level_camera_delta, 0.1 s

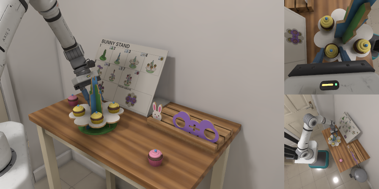R -199 478 961, 39 86 -31, -62 0 -78, 49. Base. Camera 553, 0 42 91, 100 0 0

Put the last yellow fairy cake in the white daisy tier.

R500503500500500500498 B500500500
